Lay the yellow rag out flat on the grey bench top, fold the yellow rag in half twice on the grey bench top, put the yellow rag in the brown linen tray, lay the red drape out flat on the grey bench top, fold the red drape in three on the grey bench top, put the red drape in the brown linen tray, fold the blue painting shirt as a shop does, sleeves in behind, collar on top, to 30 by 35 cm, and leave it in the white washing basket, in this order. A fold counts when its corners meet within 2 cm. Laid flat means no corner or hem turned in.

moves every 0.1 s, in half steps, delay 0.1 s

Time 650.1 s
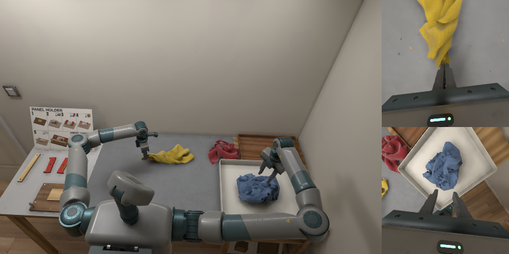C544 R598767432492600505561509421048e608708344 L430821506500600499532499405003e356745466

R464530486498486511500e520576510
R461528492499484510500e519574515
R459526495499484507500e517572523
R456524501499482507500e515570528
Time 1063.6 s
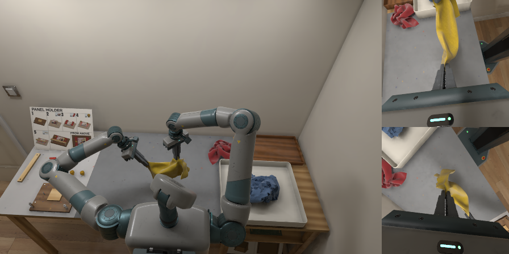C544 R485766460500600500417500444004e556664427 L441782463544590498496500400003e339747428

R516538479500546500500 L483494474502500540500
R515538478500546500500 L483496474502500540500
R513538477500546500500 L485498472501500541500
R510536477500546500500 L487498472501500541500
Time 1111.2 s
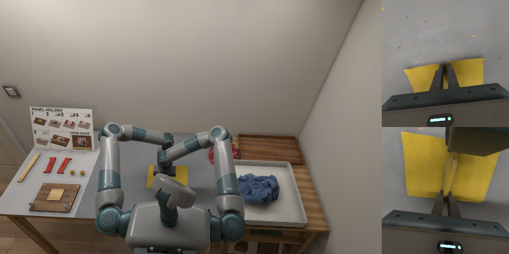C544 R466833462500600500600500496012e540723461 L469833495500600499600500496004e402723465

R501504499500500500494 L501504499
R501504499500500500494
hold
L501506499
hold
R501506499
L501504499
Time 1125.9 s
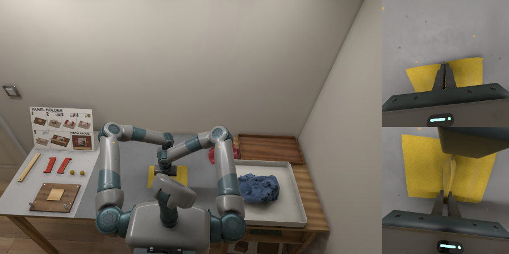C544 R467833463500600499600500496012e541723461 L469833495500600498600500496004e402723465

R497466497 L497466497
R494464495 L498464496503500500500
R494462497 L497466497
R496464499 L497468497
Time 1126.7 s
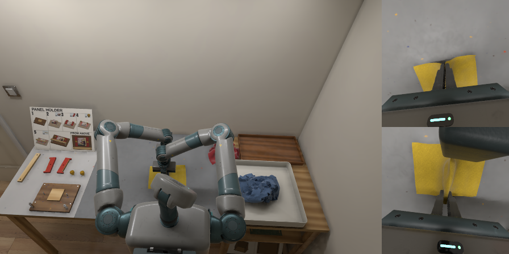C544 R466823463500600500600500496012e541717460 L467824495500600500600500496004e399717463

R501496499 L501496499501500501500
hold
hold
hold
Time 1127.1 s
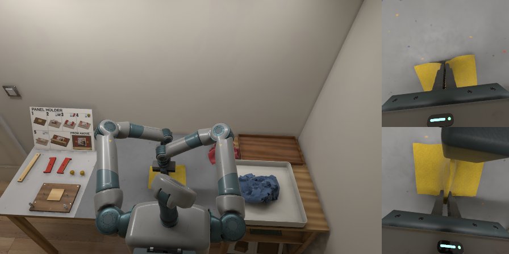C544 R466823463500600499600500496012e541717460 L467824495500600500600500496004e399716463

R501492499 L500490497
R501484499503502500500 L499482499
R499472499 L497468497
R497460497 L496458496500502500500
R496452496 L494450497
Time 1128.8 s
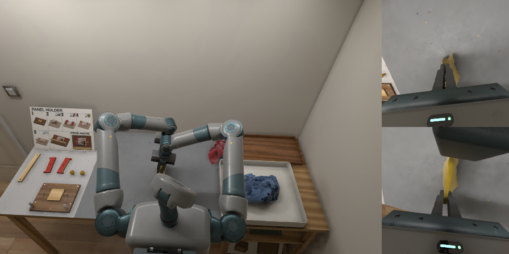C544 R457801463475597502597525495012e556710457 L458801495475597501597525495004e408699459

R477496498501500531500e547532502 L477494498501500531500
R477496498501500531500 L477494498501500531500e553512510
R477496498501500531500 L477496498501500531500e545524513
R477496498501500531500 L477496498501500531500
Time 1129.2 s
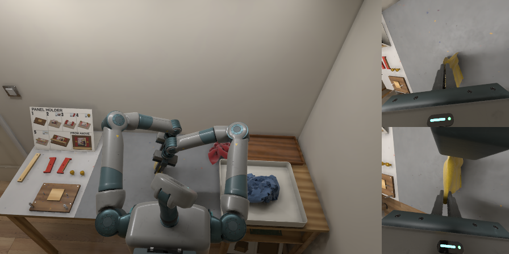C544 R454801463461592503592539496012e561714457 L455800495461592502592539495004e414699459

R479496500501500531500 L479498500501500531500
R479496500501500531500 L479498500501500531500
R483496498501500528500 L482498499501500531500
R486498498501500525500 L486496498501500525500
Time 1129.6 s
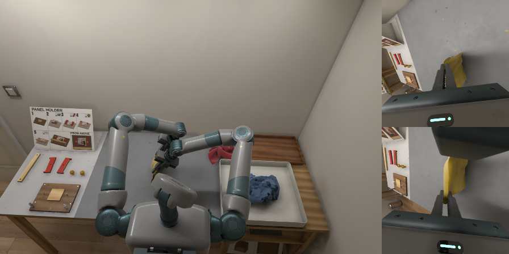C544 R450800463444583503583556496012e570722457 L451800496444583502583556496004e424702461

R489498498501500517500 L489496498502500518500
R493498496501500511500
R494498497 L494498497500500506500
hold
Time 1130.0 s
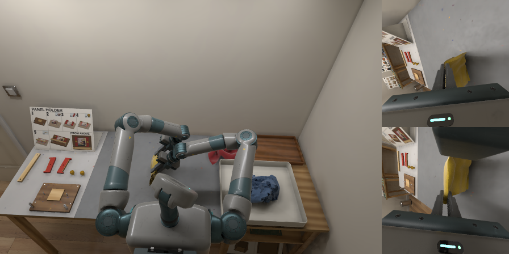C544 R448800463436577503577564496012e573727457 L449800496436577503577564496004e428703461

hold
hold
hold
hold
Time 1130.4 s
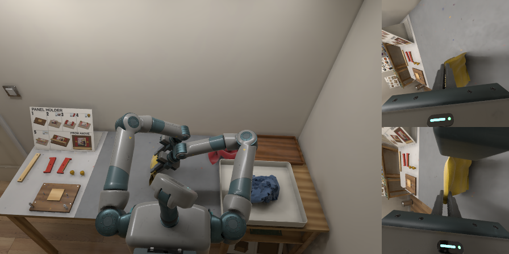C544 R448800463436577504576564496012e573727457 L449800496435576503576565496004e428703461

hold
R498500496
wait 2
R497498497
hold
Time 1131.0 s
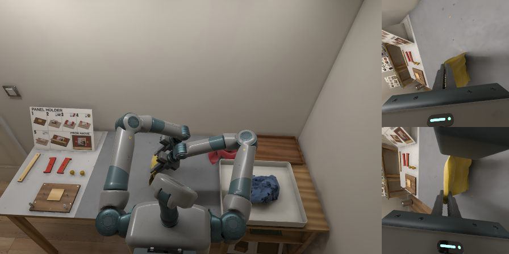C544 R448800463436577504577564496012e573727457 L449800496435576503576565496004e428703461

R499498499
hold
hold
hold
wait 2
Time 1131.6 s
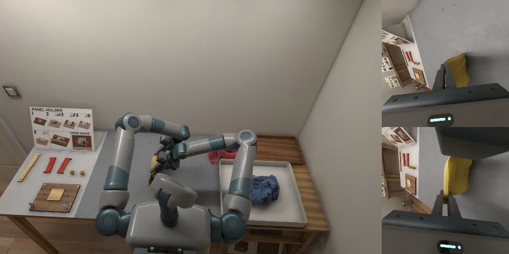C544 R448800463436577504577564496012e573727457 L449800496436576503576565496004e428703461

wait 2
R500498497502500504500 L500498497501500501500
R500496497500500508500 L500498497502500504500
R500496497502500515500 L500500497500500508500
R501498499501498523500 L501500499501500511500
R501500499501498525500 L501500499501500514500
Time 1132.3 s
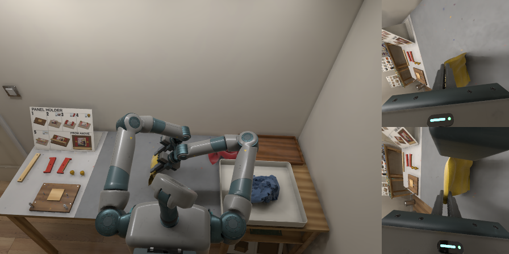C544 R448800463431572504572569497012e576731457 L449800496433574503574567496004e430704461

R501500499501498528500 L501498499501500517500
R500498497501500528500 L501498499501500517500
R501498496501500528500 L500496497502500515500
R501498496501500528500 L500496497502500515500
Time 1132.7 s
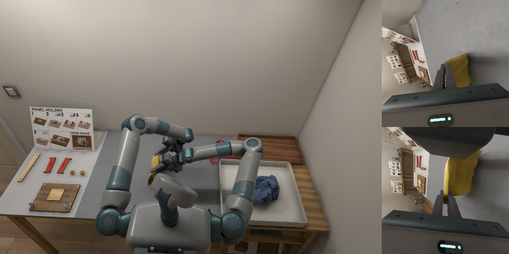C544 R448800464420560504560580498012e584741455 L450800496427568503568573497004e436706461

R498498496501500528500e537558483 L499496499502500515500
R498498496500500530500 L499498499501500517500
R497498497500500530500 L499500499501500517500
R499500499501500528500 L497500497499500516500
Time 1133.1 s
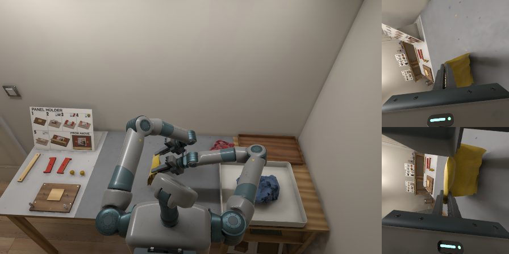C544 R448800463413549504549587498012e589748452 L450800496422562504562578497004e440707462

R497500497501500528500 L499500499501500514500
R497498497501500528500 L499498499501500514500
R497498497501500528500 L500498497502500515500
R498498496501500528500 L500498497502500515500
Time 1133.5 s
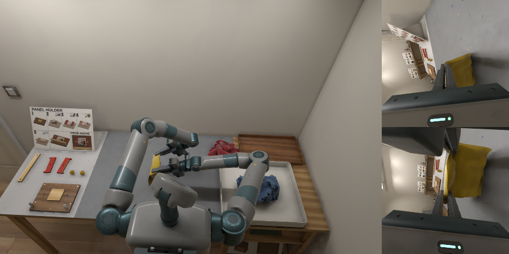C544 R448800464406534504534594499012e593757449 L450800496417555504555583497004e445710462

R497500494500500527500 L498498496502500515500
R497500494501500523500 L497498497501500511500
R496498496501500517500 L497496497500500508500
hold
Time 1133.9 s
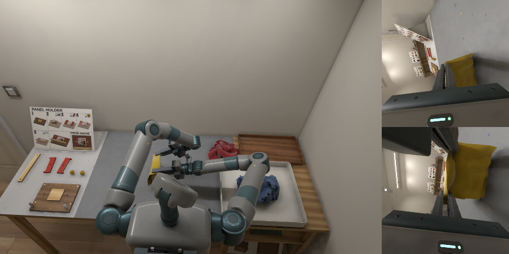C544 R448800464402519504519598499012e593759449 L450800496413548504548588498004e450713461

hold
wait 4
R496498496 L497500497
L496500499
hold
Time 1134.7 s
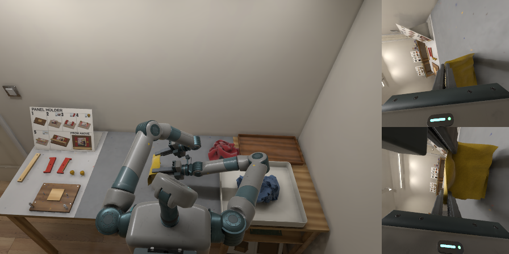C544 R448800464402517504517598499012e593759449 L450800496412547504547588498004e451714461

R496498496
hold
hold
hold
R497498497500500500514
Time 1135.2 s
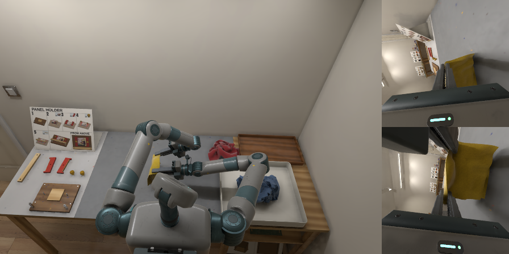C544 R448800464402517504517598499012e593760449 L449800496412547504547588498004e451714461

R497498497500500500505
hold
hold
hold
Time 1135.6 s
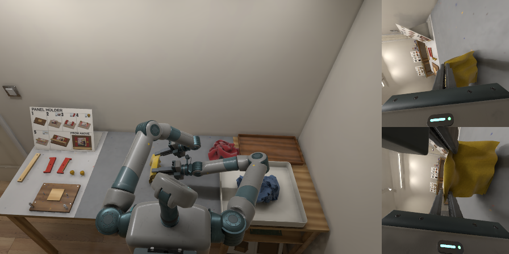C544 R448800464402517504517598499017e593759449 L449800496412548504547588498004e450714461

hold
hold
hold
hold
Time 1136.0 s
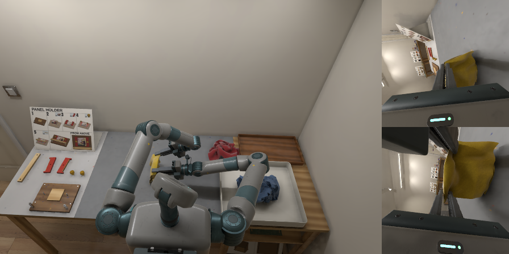C544 R448800464402517504517598499017e593759449 L449800496412548504547588498004e450714461

hold
hold
hold
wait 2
R498498496500500500483
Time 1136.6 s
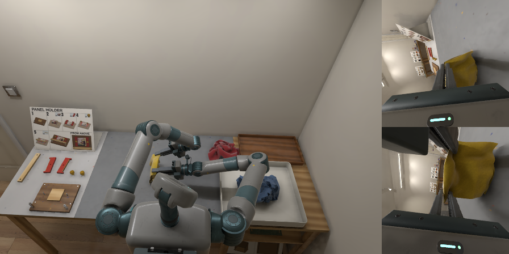C544 R448800464402517504517598499017e593759449 L449800496412548504547588498004e450714461

hold
hold
hold
hold
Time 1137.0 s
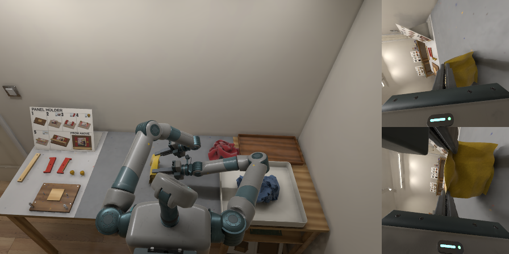C544 R448800464402517504517599499003e593759449 L449800496412547504547588498004e450714461

hold
hold
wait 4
R498498496500500494500
R498496496499500489500 L497496497500500497500
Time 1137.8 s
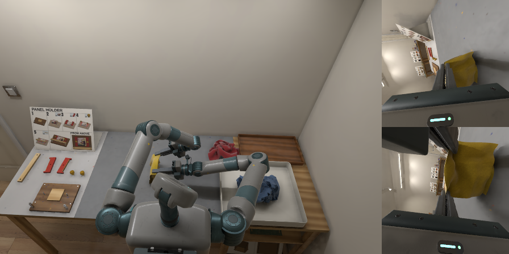C544 R448800464402518504518598499003e593759449 L449800496412548504547588498004e451714461

R500494494501500482500 L497494497500500492500
R500492494500500476500 L497492497499500489500
R503492494500500470500 L497490497499500486500
R504490496500500467500 L497490497499500486500
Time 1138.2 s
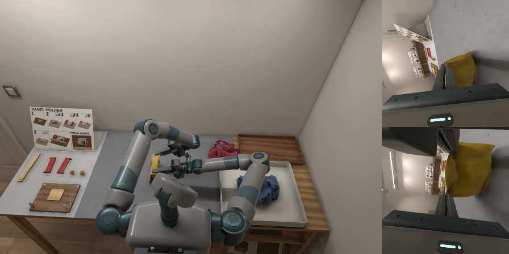C544 R448799463404529504529596499003e594758448 L449799496415552504552585498004e448711461

R504490496500500467500 L497492497499500483500
R503490494498500466500 L497492497499500483500
R504488493498500466500 L496492499499500483500
R504488493498500466500 L496494499499500486500
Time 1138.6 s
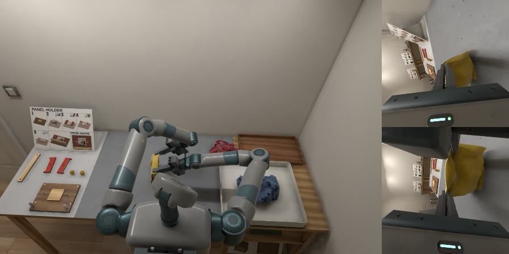C544 R449798463411546504546589498003e591750451 L449798496420560504560580497004e442707461

R504488493500500467500 L494494497499500486500
R504490496500500467500 L494494497499500486500
R504490496500500467500 L497494497501500484500
R503490497499500469500 L497494497501500484500
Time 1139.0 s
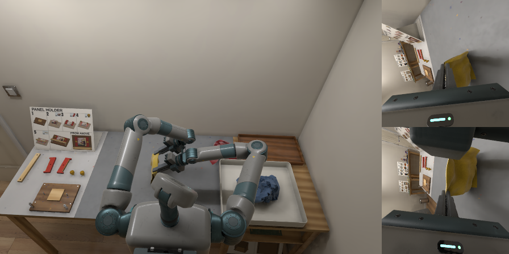C544 R450796463420559503559580498003e588741453 L449798496424565504565576497004e438705461

R501492496499500475500 L499494499499500486500
R501494496499500480500
R501496496
hold
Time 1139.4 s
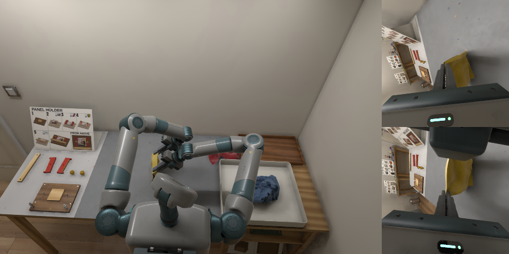C544 R450795463429570503570571497003e581729455 L448797496429570503570571496004e433703461

hold
hold
L499498499
hold
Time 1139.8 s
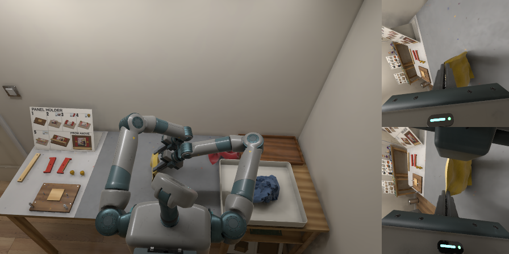C544 R451795463429571503571571497003e581729455 L448797496429570503570571496004e433703461

hold
hold
hold
hold
